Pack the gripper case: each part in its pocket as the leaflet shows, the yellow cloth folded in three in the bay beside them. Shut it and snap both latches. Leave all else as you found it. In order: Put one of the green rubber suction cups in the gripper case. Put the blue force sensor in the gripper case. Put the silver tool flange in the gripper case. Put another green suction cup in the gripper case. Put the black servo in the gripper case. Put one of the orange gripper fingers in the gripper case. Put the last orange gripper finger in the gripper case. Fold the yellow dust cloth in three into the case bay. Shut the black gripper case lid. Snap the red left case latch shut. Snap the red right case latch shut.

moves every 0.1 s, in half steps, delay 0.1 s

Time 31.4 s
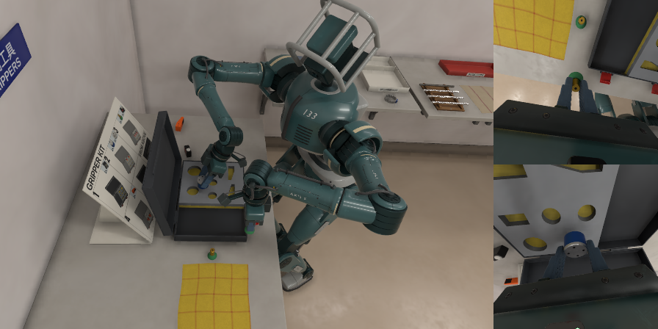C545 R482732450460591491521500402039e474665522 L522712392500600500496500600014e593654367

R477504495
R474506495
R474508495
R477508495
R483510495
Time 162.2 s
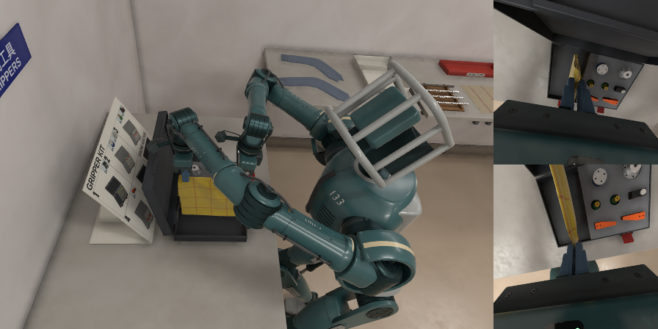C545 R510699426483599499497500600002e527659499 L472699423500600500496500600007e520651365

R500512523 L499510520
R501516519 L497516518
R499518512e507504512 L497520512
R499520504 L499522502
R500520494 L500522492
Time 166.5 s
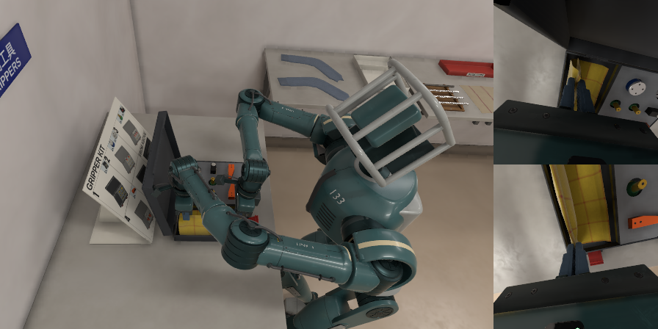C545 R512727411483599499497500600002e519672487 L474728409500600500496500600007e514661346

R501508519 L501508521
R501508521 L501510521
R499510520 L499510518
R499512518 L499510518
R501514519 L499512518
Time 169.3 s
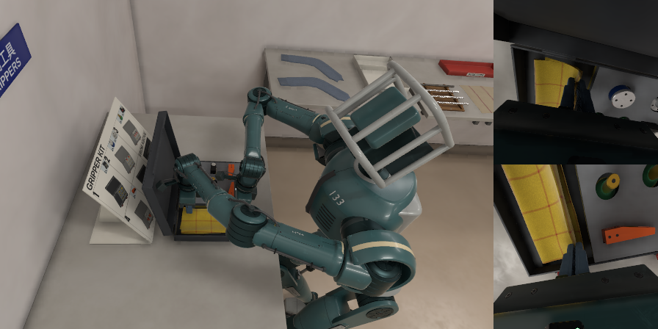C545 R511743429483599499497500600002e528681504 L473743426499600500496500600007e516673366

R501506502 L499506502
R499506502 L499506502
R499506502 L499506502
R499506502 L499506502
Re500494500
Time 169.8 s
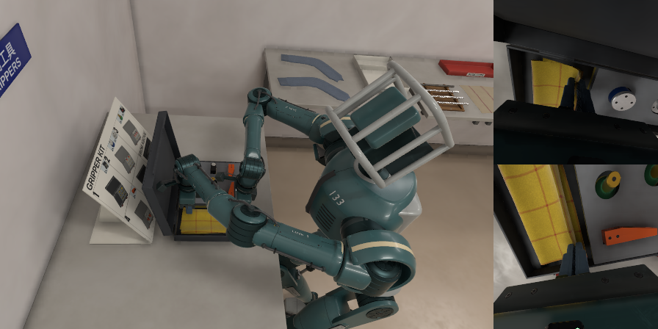C545 R511744430483599499497500600002e528681504 L473744427499600500496500600007e516674367

R501502502 L502504501
L502502501
hold
hold
hold
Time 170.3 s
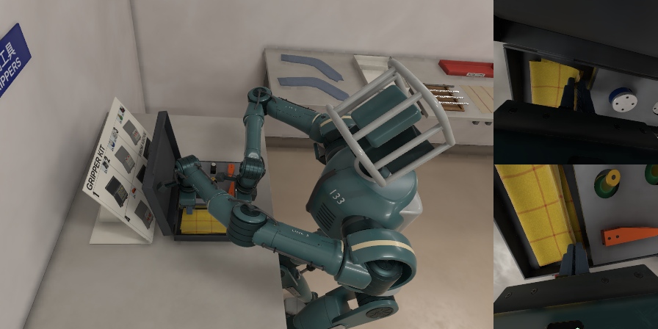C545 R512745430483599499497500600002e528681504 L473745427500600500496500600007e516674367

R500500500500500500517 L500500500500500500512
hold
hold
hold
hold
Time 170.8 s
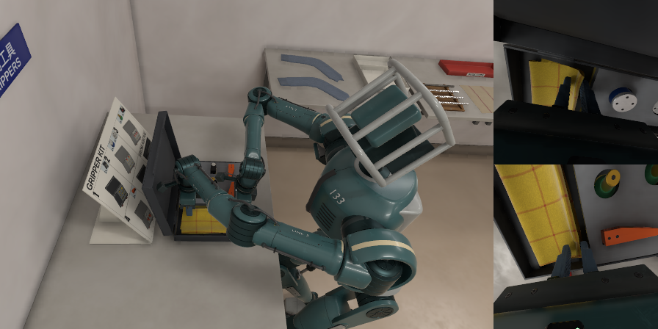C545 R512745430483599499497500600019e528681504 L473745427500600500496500600019e516674367

hold
R500498500 L499498502
R500496500 L499496502
R499492502 L499494502
R501490504 L499490504
R500488506 L500488506
R502486509 L502486509
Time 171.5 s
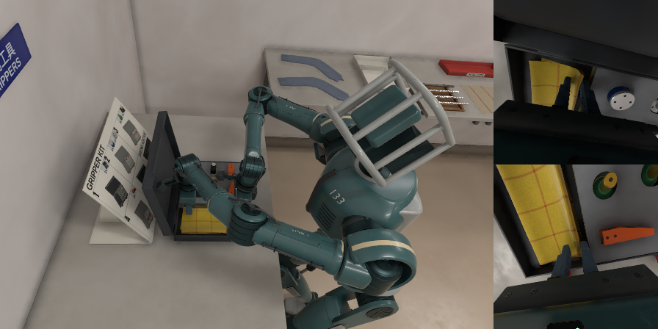C545 R512744430483599499497500600019e529680505 L473744428500600500496500600019e516673368

R502484509 L501486511
R502484509 L502486509
R504484507 L502486507
R503484503 L501484502
R502484501 L502482501
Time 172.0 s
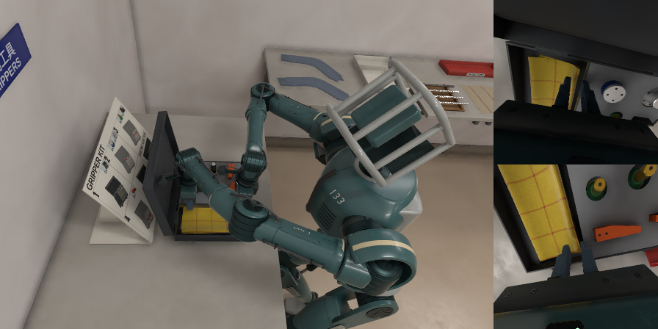C545 R512740433483599499497500600019e531678507 L474740430500600500496500600019e517672370

R504484499 L502482499
R504482499 L503482497
R502482499 L503482497
R502484499 L503482497
R502482499 L502482499
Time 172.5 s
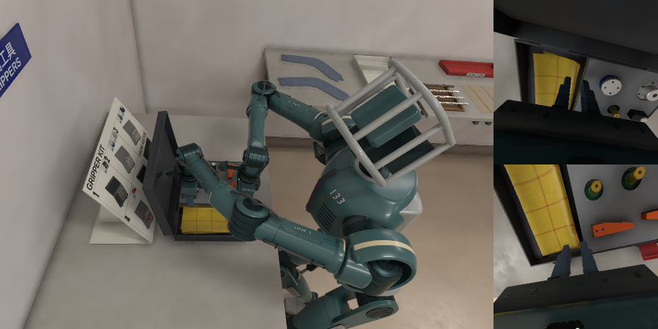C545 R513735433483599499497500600019e531676507 L474735430499600500497500600019e517669368

R502482499 L504484499
R503484497 L504484499
R503484497 L502482499
R502482499 L502482499
R502482501 L502484499
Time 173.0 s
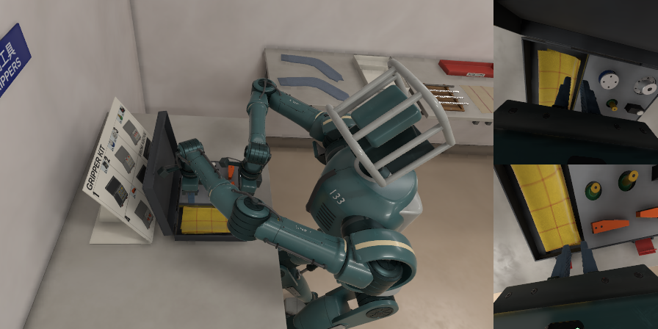C545 R514730432483599499497500600019e530673507 L475730429499600500496500600019e517666367

R502486499 L502486499
R502490499 L502488499
R500492500 L500492500
R500494500 L500494500
hold
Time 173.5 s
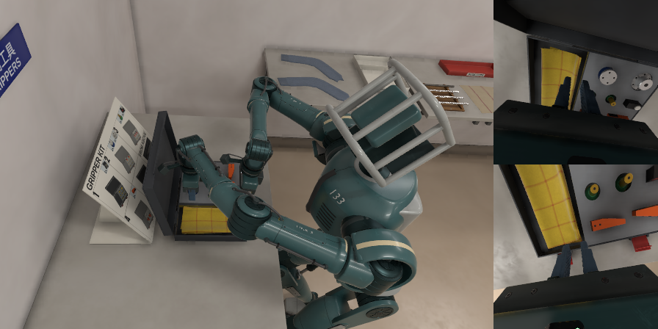C545 R515726432483599499497500600019e530672507 L476727429500600500496500600019e517664366

L500500500
hold
hold
B499498500
B497494500
B494489500
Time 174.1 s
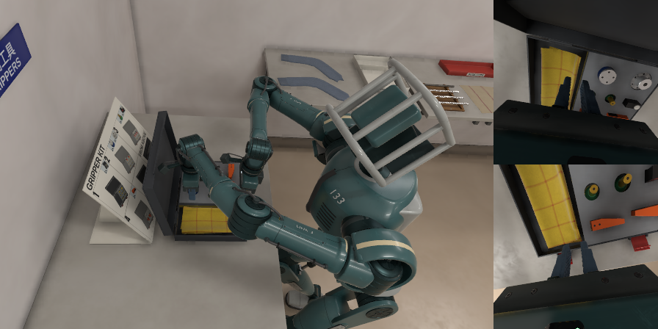C545 R515726432483599499497500600019e531671507 L476726429500600500496500600019e517664366

B490483500
B487477500
B484473500
B483469500
B482467501
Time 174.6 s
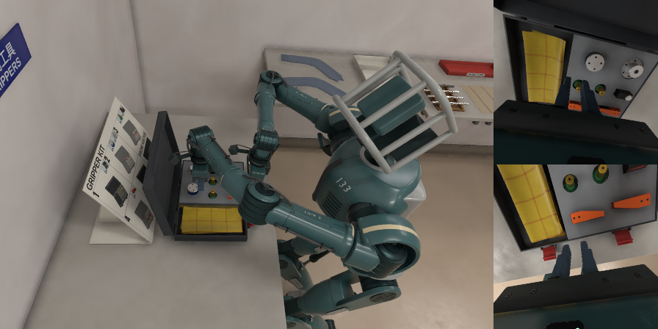C545 R522726444483599499497500600019e536671517 L483726441500600500496500600019e523664377

B481466501
B480466500
B481467500
B482468500
R498500499 B484471500
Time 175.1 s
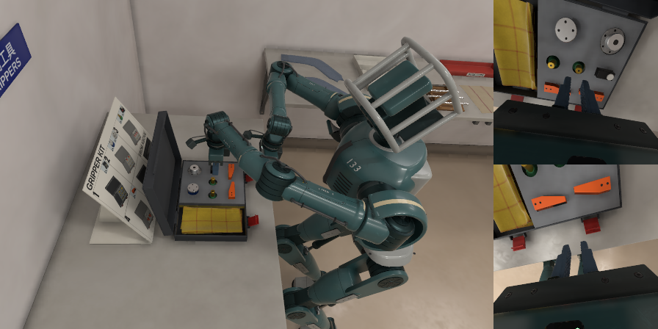C545 R532726463483599499497500600019e547671536 L494726460499600500496500600019e534664395

B486475500
B489480500
B492486500
B495492500
hold
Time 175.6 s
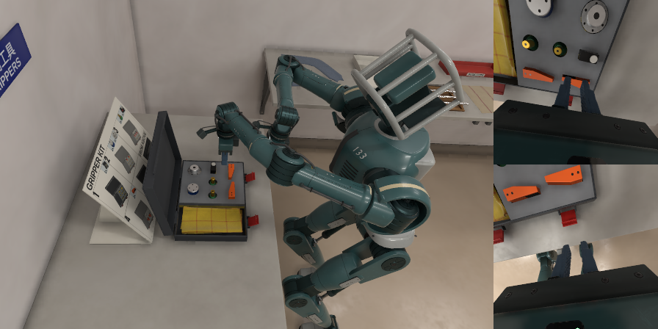C545 R539726474483599499497500600019e554671549 L500726471499600500496500600019e541664408

hold
L498500499500500500504
R499500502 L499496498498504499500
R498500506500500500503 L498492493498508501500
R497500512 L493486488495512503500
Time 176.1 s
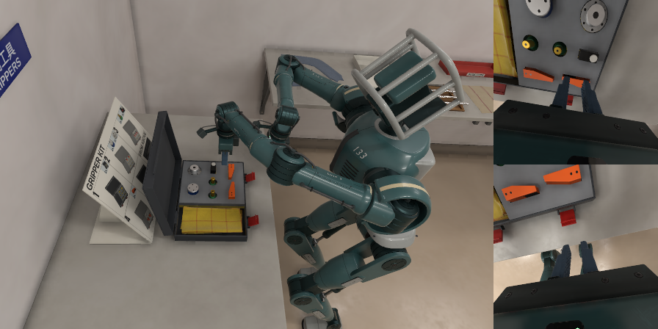C545 R539726474483599499497500600019e555671549 L500726471500600499498501600023e541664409

R496500514501500498495 L490482483493516502500
R495500517 L489476480493520504500
R494500521501500498496 L484472475491524504504
R494500523499500498500 L482470474491526504500
R494500523499500498500 L484472477490526506504
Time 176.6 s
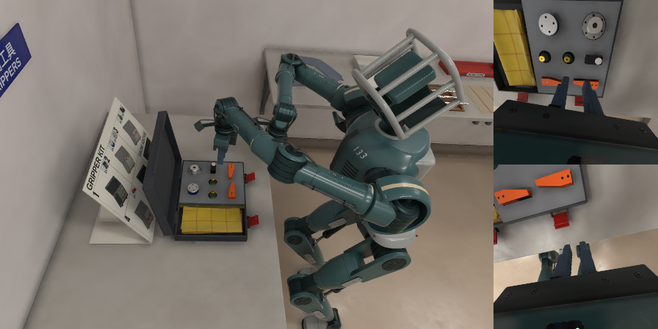C545 R537726479485599499497500600016e558672553 L497719465495600493517508598027e542661408

R494500523501500498500 L484472477490526506500
R494498523501500498500 L482472474489524503503
R494498523501500496500 L482472474491524504500
R494500523501500496503 L484472477490526506503
R492500523 L482470474490526506500
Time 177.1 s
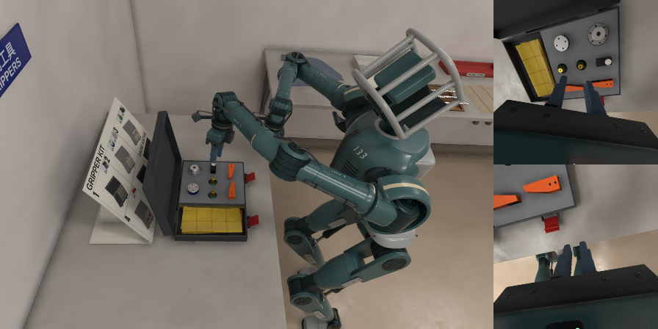C545 R536726485487599499497501600016e563672558 L492712460489598486537517591032e542657406

R494500523501500498495 L484472477491524504503e506478493
R494500521 L484472477491524504500
R494498521501500498495 L484472475490526506500
R494498521 L482470474488526505500
R494500521501500498500 L484470477488524505505
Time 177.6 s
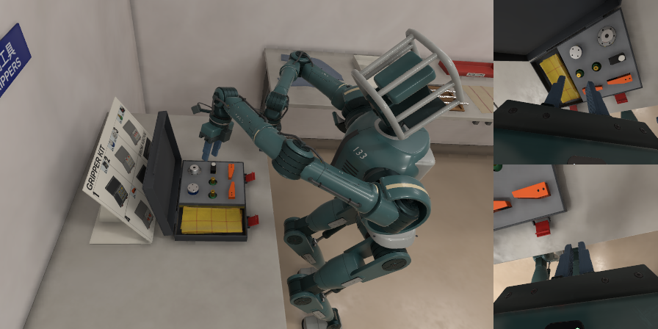C545 R534726492489599499497500600011e567673562 L487703452479596481559528575038e543651403

R494500521 L483470479490524506500
R494500521501500498500 L484472477491526504500
R491500518501500496500 L482474476492526506500
R487498517499500496503 L479476478492524508504
R486498515 L479478480493524511500
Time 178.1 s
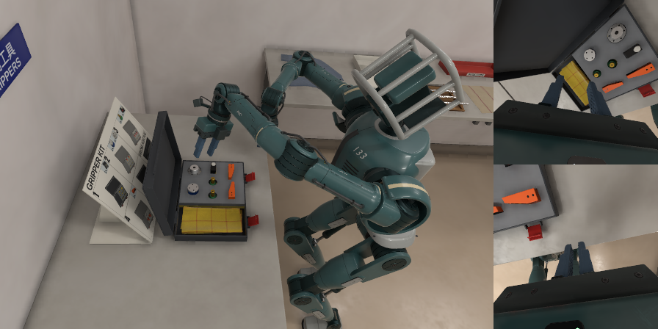C545 R532726497492600499497500600011e571673564 L482696446469593478574538556047e544647398

R486500513501500498500 L476480481494524513500
R485498510501500496495 L476480481496524514500e504482470
R480498511501500496494 L474482481496524514503
R478498511501500496500 L476482481494522513500
R481500509 L476480483494522513500
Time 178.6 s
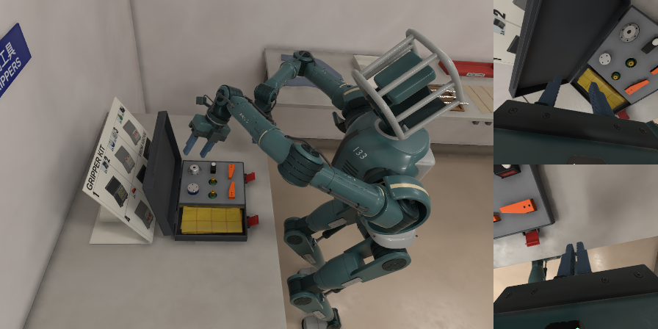C545 R528725501494600499497500600006e571674565 L476691441455587482579548538050e545643390

R481500509499500496500e495494496 L476480483496524514500
R480500511 L476482481496524514503
R481500509501500496500 L478482482494524513500
R481500509501500496503 L478484482494524513500
R481498509501500496503 L476482481497524512500
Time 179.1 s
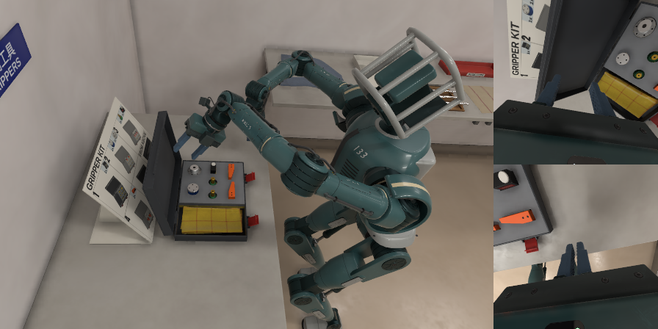C545 R522725504499600500497500600007e569673563 L469685436440579491578561515053e546640380

R480498511501500496497 L470480481497522512500
R481500509 L456482488498514508500
R481500509499500498493 L439490494499506504504
R481500509499500496500 L437508497
R481500509501500496500 L438526498499500502497
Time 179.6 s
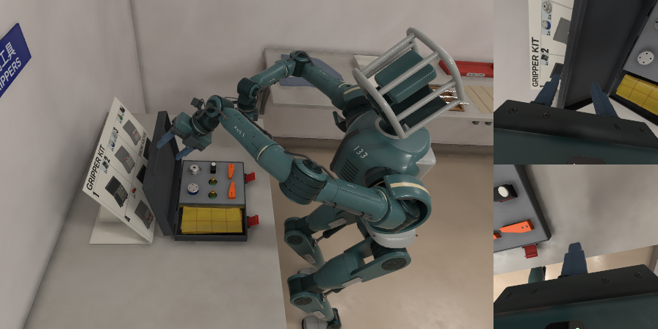C545 R516725507502600499497501600000e567673562 L457681432433575498575567503057e545643377

R483500510501500496500 L449536498
R485500508 L459540499
R488500505 L471532500500500500500e493522525
R493498504500500500500 L483522502
R498498501 L494508500
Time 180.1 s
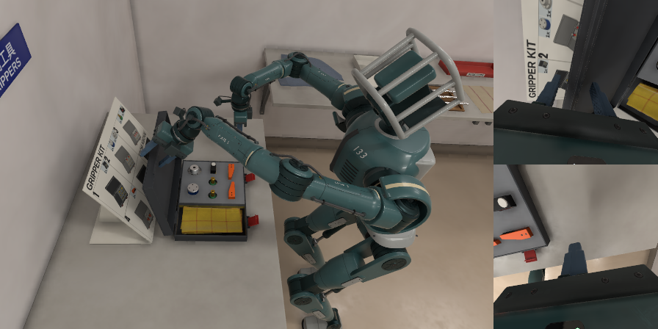C545 R512725509505600500496500600000e565673560 L445690432433575498574567503054e541652386

L498502499
hold
hold
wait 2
L502502501
L504506499
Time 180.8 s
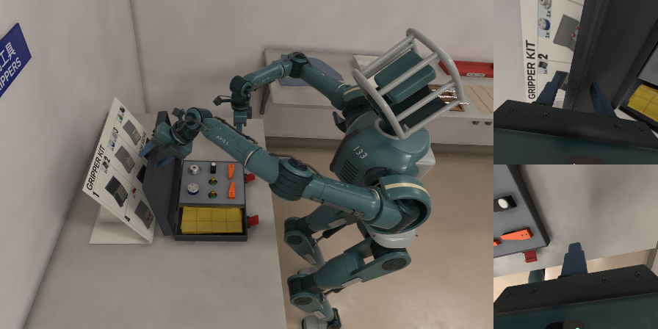C545 R512725509505600500496500600000e565673560 L444691432433574498574567503054e541653387

L506506500
L508506500
L512506501
L515504500
L517502498
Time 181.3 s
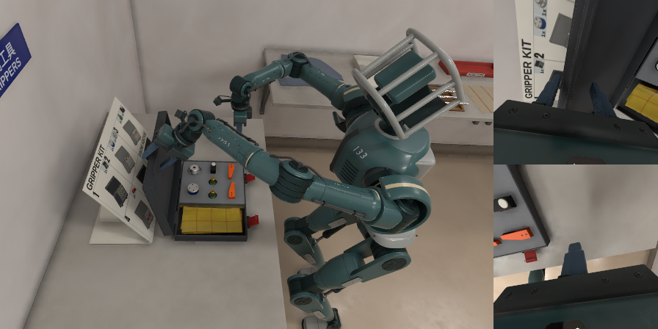C545 R512725509505600500496500600000e565673560 L446692432433574498574567503054e541652384

L521502499
L525500501498500499500
L529500500
L533500501
L534502503501500498500e509482482
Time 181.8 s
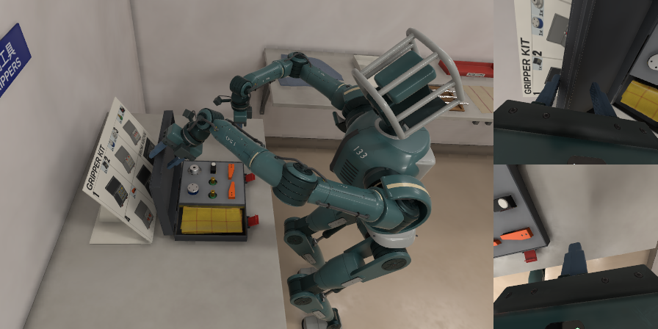C545 R512725509505600500496501600000e565673560 L452691432432573497573568503055e542649380

L539502502
L543502503
L543504501
L541504501
L541504501
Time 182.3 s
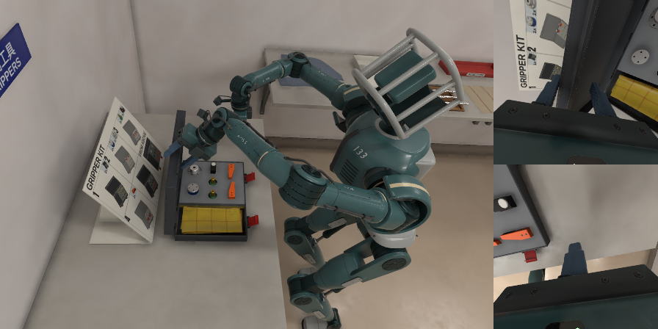C545 R512725509505600500496501600000e565673560 L463690433432574498574568503055e545644374

L541506501e512484487
L541506501
L543506503
L541506503
L539508502
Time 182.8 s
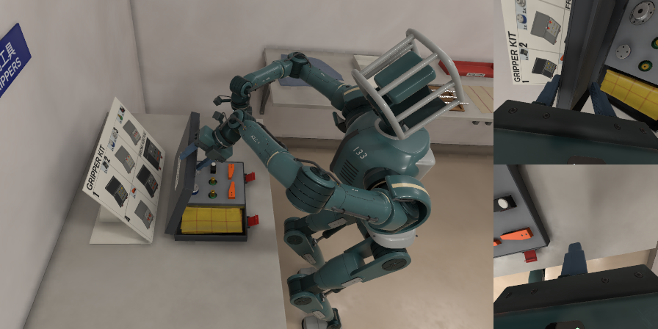C545 R512725509505600500496501600000e565673560 L475692433433574497574567503054e548640369

L539506502
L541506503
L541510503e508488494
L541512503
L539516502
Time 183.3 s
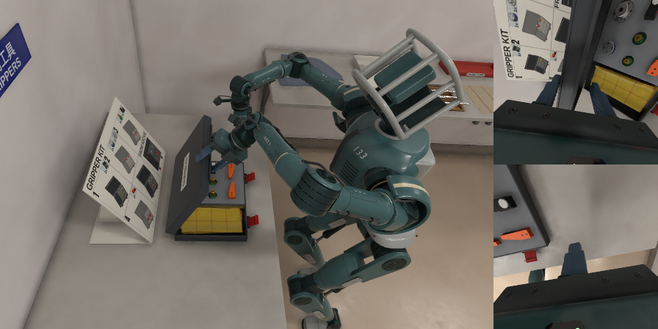C545 R512725509505600500496501600000e565673560 L486694434433574497574567503054e550638366

L535520501
L533524501
L531524500
L531526500
L531530500
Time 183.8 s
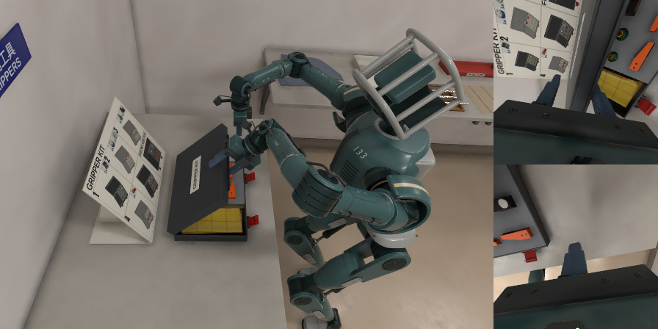C545 R512725509505600500496500600000e565673560 L495699434433574498574567503054e550638365

L529530500e499502504
L527530501
L525530501
L525532501
L524534502
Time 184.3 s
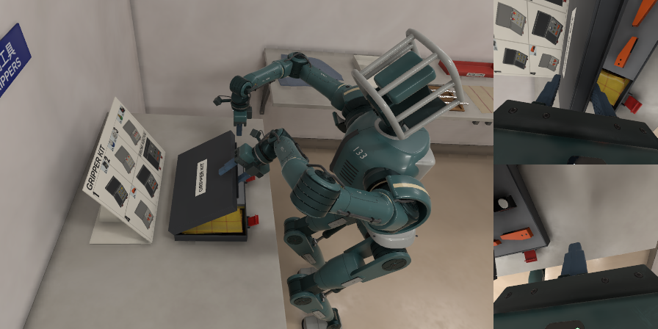C545 R512725509505600500496501600000e565673560 L504708434433574498574567503055e549639366

L524534502
L522534502
L518534501
L516532500e492508512
L514528502
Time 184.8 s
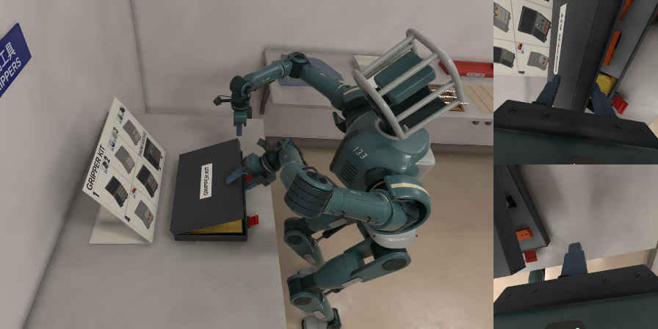C545 R512725509505600500496500600000e565673560 L510717435433574498574567503055e547643368

L514524502
L512522501
L508520500
L506516502
L504510501
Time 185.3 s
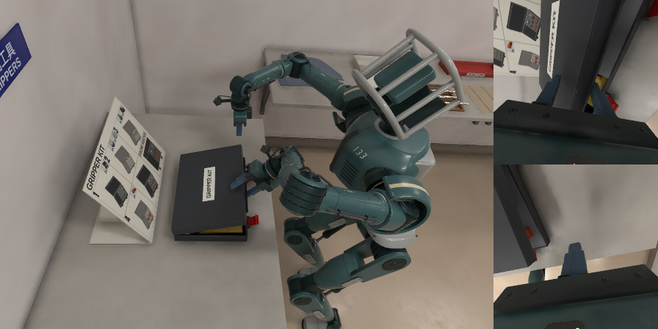C545 R512725509505600500496500600000e565673560 L513723435433574497574567503055e545646371

L504508501
hold
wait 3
L500500500
L500502500
L500506500
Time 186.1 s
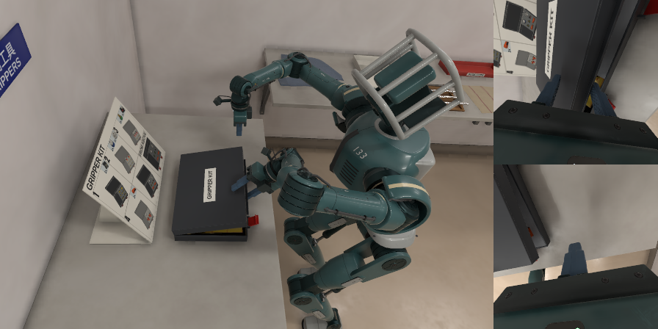C545 R512725509505600500496500600000e565673560 L514726435433574497574567503055e544647372

L500508500
L500510500
L500510500
L500510500
L500510500
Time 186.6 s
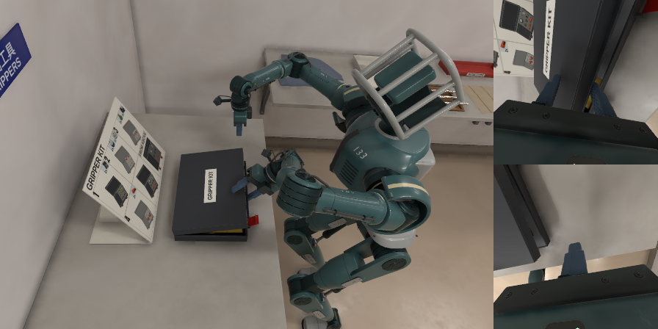C545 R512725509505600500496500600000e565673560 L514728435433574497574567503055e543649372

L502510501
L502510501
L502510501
L502510501
L502510501
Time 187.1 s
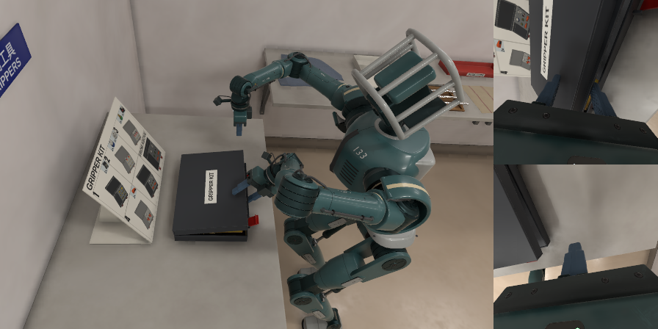C545 R512725509505600500496500600000e565673560 L515731435433574497574567503055e543651373

L502510501
L502508501
L502508499
L502510499
L502510499
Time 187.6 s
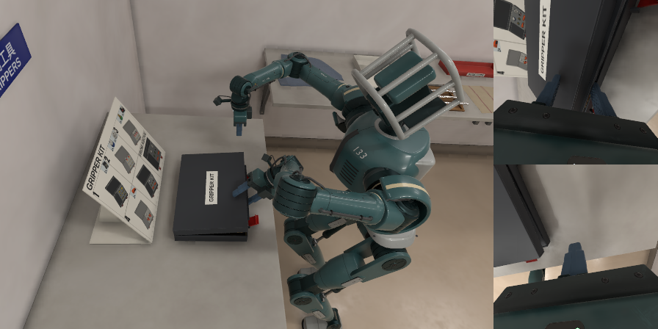C545 R512725509505600500496500600000e565673560 L515733435433574498574567503055e542653374

L502510499
L504510501
L503510503
L502508501
L504508501
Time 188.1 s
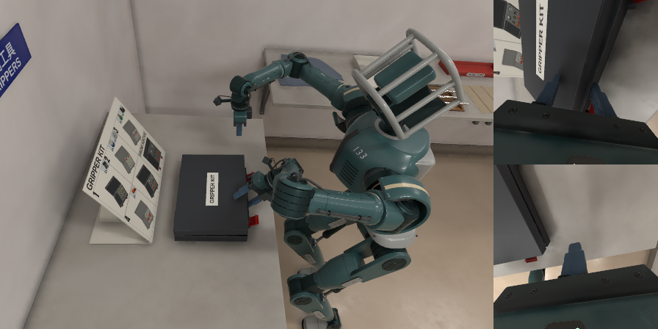C545 R512725509505600500496500600000e565673560 L516737435433574497574567503055e541655375

L506508500e498500506
L506508500
L504504499
L504504499
hold
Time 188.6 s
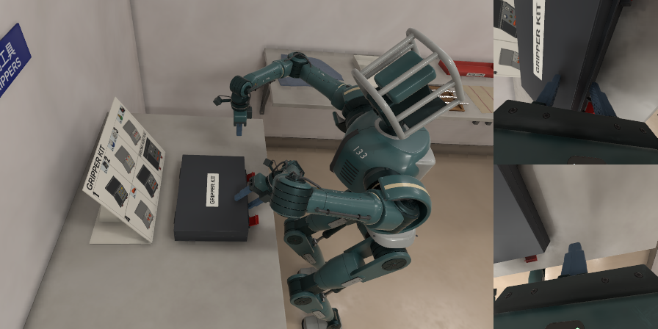C545 R512725509505600500496500600000e565673560 L517739435433574497574567503054e540656376

hold
hold
hold
L501500502
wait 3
R496500493 L504500501
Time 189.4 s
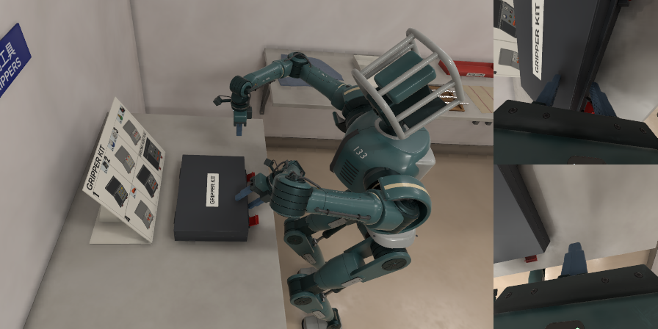C545 R512725509505600500496500600000e565673560 L518739435433574497574567503054e540656376

R494500484501500498500 L508498500501500498503
R490502475 L513496499
R489502464501500498500 L515494498501500498495
R485502455501500498500e469494469 L519492499
R483502450501500498500 L521492498500498500491
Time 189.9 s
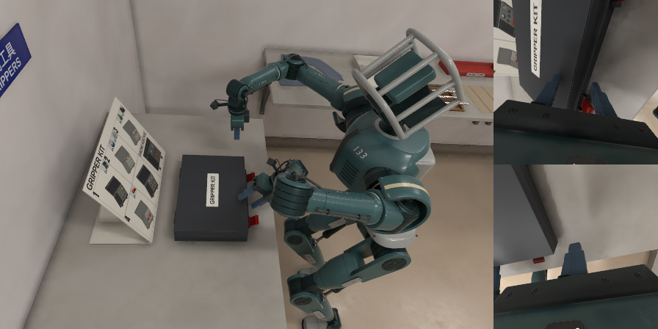C545 R510725502506600500497500600000e560673556 L521738435434575498575566503052e541655376

R483502448501500498500 L523494498501498498500
R485502448499500496500 L525496499501500496493
R486500446 L524496494
R486502446501500498500 L525500492501500498491
R485502448501500498500 L525504492501500496500
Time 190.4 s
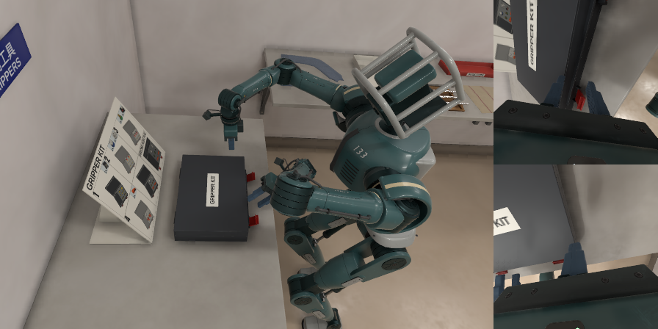C545 R505725487509600500497500600000e551673545 L528736434435576498576565504036e541654376

R487502449501500498500 L524508490499500496490
R485502448501500498500 L524508490499500496500
R484502446499500498500 L524508490501500496492e502498499
R484502446499500496500e481496449 L520510487501500496500
R485502448 L519510484499500496495
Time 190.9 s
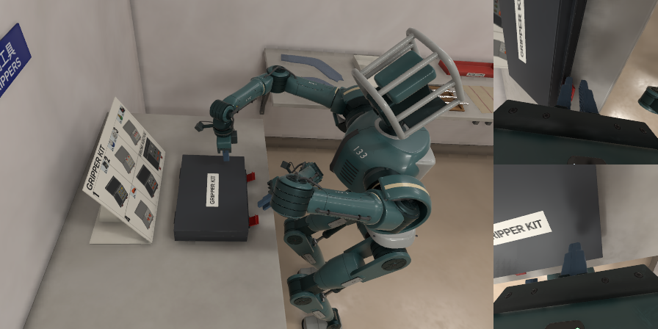C545 R501726472512599500497500600000e544673531 L534739431438578498578562504014e541655376

R483500448501500498500 L515512481499500496500
R485504448 L512512480501500496500
R487510449 L508514479501500496500
R489512449500500500500 L506514479499500496492
R489514447 L503514480499500496500
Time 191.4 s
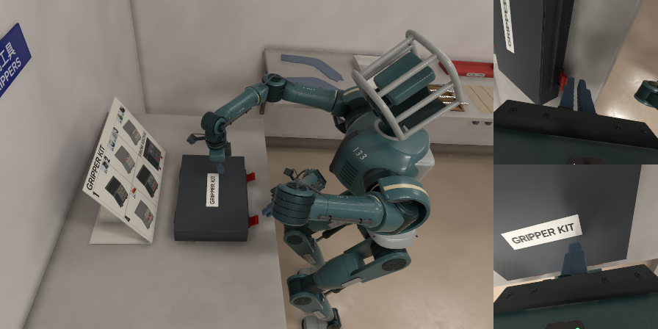C545 R497728458514599501497500600000e539673516 L538742426441581498581559504004e541657371

R491516450 L500516484
R492520462 L495514486501500498500
R494522476 L492512490
R497520489 L493510494
R498516499 L497508497
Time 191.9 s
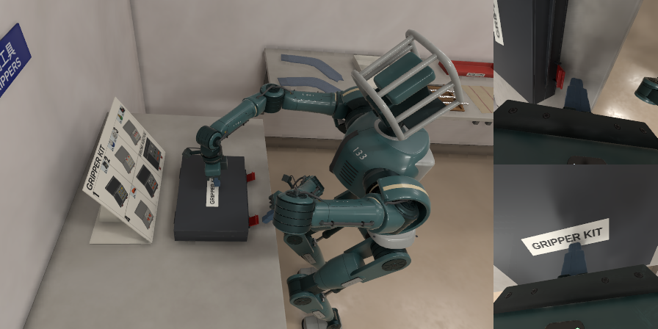C545 R495733448515599501497500600000e537676504 L537746422443582498582557504000e542659367

hold
L498500499
R500502500
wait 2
R502508501
R502514501
R502516501
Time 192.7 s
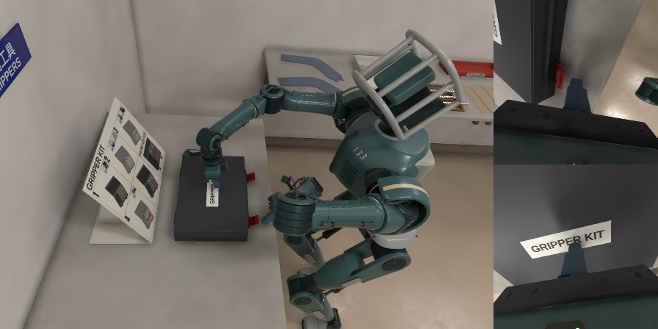C545 R495734448514599501497500600000e537677504 L536746422443582498582557504000e542659366

R502518501
R504520501
hold
R504522501
hold
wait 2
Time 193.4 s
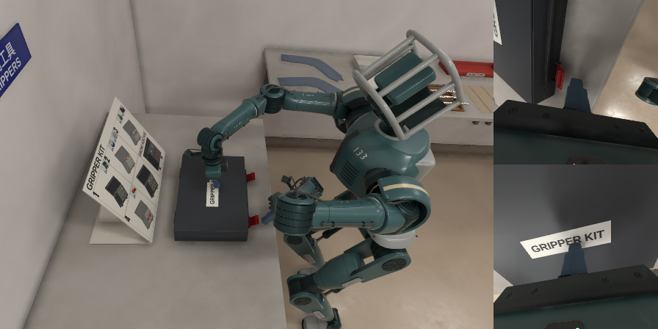C545 R495734448513599500497500600000e537677504 L537746422443582498582557504000e542659366

L496502499
L494502500
L492502500
L489502501
L489502501
L490500499
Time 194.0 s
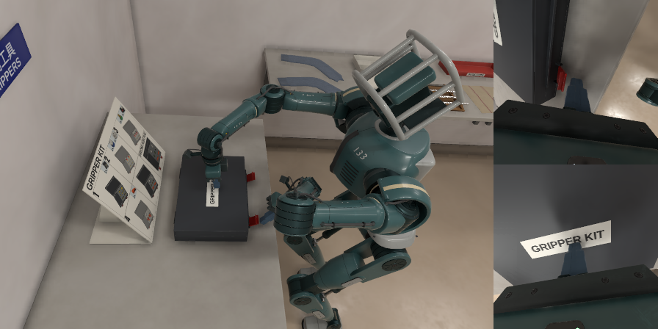C545 R495734448513599500497500600000e537677504 L535747422443582498582557504000e542659366

L490498499
L490496499
L492494500e501486502
L494492500
L494492500498500499500
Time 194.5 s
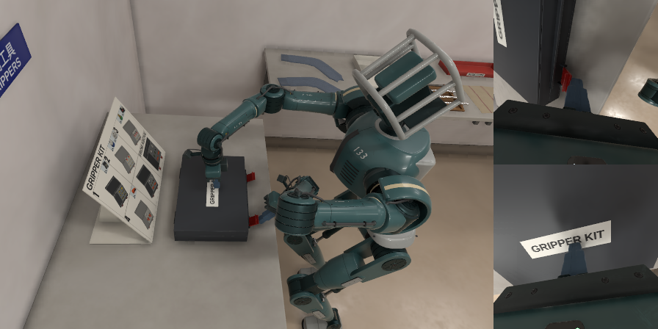C545 R495734448513599500497500600000e537677504 L533746422443582498582557504000e542658365

L494494500
L492494500
L492492500
L492494500
L492494500
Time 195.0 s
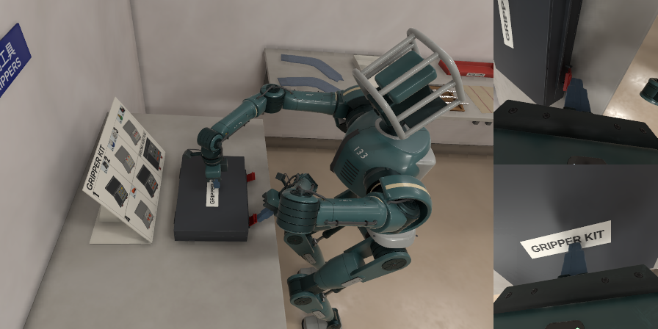C545 R495734448513599500497500600000e537677504 L531743422443582498582557503000e543655365

L490494499
L490494499
L490494499
L488496499
L488498499
